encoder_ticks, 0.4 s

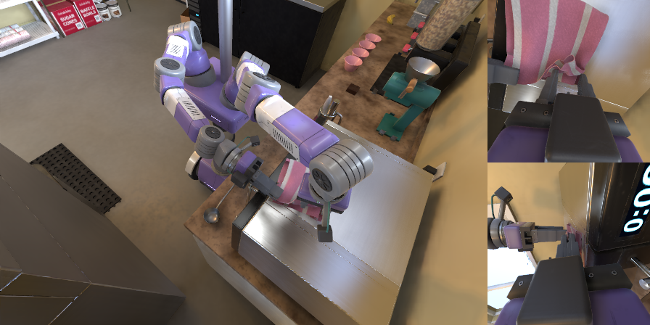R joints -33 92 59 45 -5 18 13, 390 520 317, -3 99 -17, 11 -16 -98, 2. L joints 19 55 -97 36 51 105 126, 362 615 326, -20 7 -98, -25 96 12, 40. Torso joints 361. Camera 648 576 825, -46 -29 -84, -61 79 6
1677,3091,2718,2555,1991,2258,2201,2,2268,2669,939,2458,2624,3238,3479,40,361

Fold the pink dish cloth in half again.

1677,3090,2718,2556,1991,2257,2201,0,2244,2649,941,2499,2636,3198,3465,40,361
